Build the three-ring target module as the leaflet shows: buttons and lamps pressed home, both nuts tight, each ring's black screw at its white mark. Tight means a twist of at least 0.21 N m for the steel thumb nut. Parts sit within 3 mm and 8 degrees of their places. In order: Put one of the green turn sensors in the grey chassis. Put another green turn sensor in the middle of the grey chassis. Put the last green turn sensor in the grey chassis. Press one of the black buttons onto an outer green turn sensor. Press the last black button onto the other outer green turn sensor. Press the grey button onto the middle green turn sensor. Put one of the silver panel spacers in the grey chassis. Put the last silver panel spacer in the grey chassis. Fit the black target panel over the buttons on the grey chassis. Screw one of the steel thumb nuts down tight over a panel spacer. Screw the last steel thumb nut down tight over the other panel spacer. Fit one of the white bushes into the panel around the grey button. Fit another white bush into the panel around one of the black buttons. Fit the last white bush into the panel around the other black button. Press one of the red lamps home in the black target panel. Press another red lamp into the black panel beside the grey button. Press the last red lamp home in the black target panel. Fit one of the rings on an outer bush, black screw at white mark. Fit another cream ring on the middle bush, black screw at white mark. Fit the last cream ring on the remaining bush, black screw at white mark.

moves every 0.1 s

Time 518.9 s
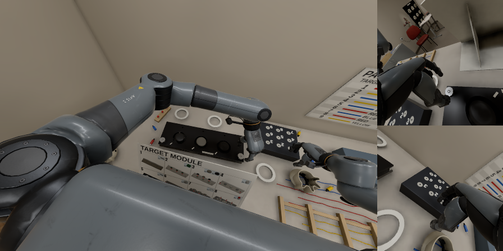C557 R620647296498600503530498595052t517512624i527581624m506581625r487540567e622539207 L561642302497600500463499593036t517489623i527418625m506456575r487460567e472569321 E517557

hold
Lt499503501i500496501m500500505
Lt499510501i501490501m500497522
Lt500518500i502482500m500474542
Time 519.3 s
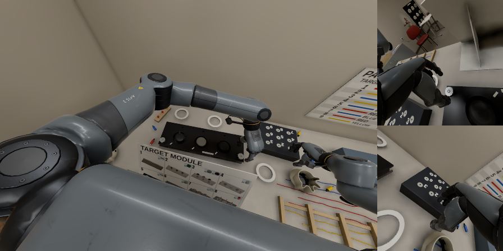C557 R620647296498600503530498595052t517512624i527581624m506581625r487540567e622539207 L562642302497600500463499593041t517493624i527414626m506457582r487460567e473569321 E517557

Lt500519498i502483499m500442543
Lt501514497m500441526
Li501493498m500466507
Lt500503499m500485499
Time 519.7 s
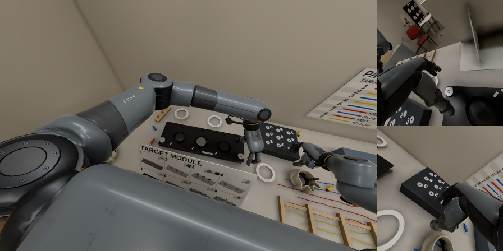C557 R620647296498600503530498595052t517512624i527581624m506581625r487540567e622539207 L562642302497600500463499593095t517511622i529397625m506401626r487460567e473569321 E517557

hold
hold
hold
hold
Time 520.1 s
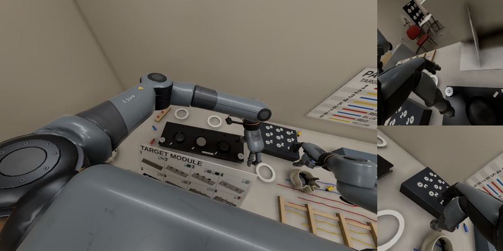C557 R620647296498600503530498595052t517512624i527581624m506581625r487540567e622539207 L562642302497600500463499593096t517513622i529394623m506393625r487460567e473569321 E517557

L497501507501497500500
L494501514501493500500
L491502522500489500500
L489502528499487499500e481497507
